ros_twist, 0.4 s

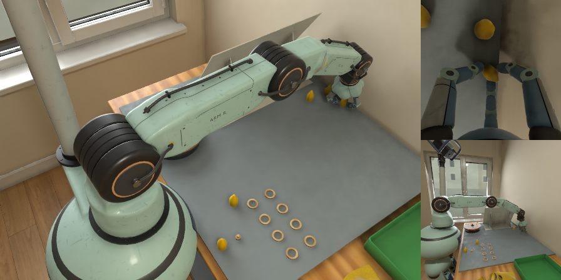R 790 102 31, 38 15 -91, 83 -49 26, 27, tips 0 -22 147, 18 11 147, -18 11 147. Base. Camera -58 -399 844, 34 56 -76, 85 -53 -1

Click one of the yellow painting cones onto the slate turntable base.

twist: {linear: {x: 0.000, y: 0.000, z: 0.000}, angular: {x: 0.00, y: 0.00, z: 0.00}}
gripper: {position: 0.007}
thumb: {thumb_x: 0.000, thumb_y: 0.017, thumb_z: -0.007}
index: {index_x: -0.020, index_y: -0.012, index_z: -0.010}
middle: {middle_x: 0.021, middle_y: -0.013, middle_z: -0.010}
cmd_vel: {linear: {x: 0.000, y: 0.000}, angular: {z: 0.000}}
